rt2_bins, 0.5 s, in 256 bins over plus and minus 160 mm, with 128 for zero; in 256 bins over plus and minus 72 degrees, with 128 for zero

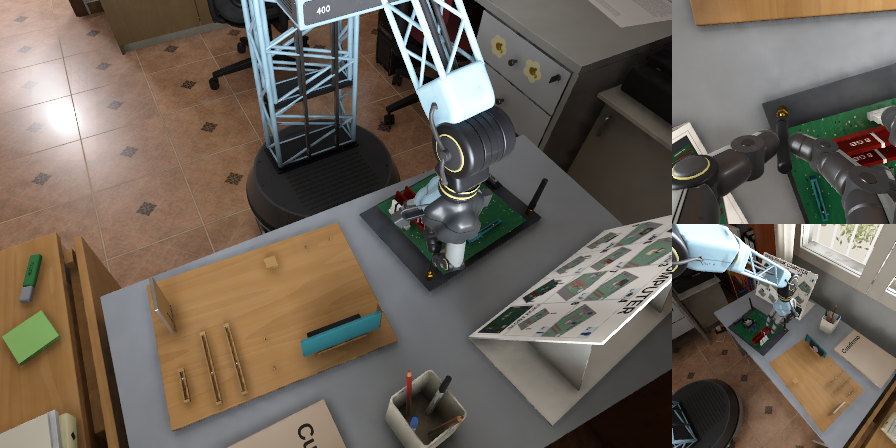R 805 -134 851, -4 1 -100, -98 21 4, 6, tips 0 -16 175, 30 94 176, 0 13 178, -30 95 176. Camera 1146 -508 1552, -55 27 -79, 45 89 -1

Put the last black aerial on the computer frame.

0 128 128 123 128 128 128 255 128 128 128 128 128 128 128 128 128 128 128 128
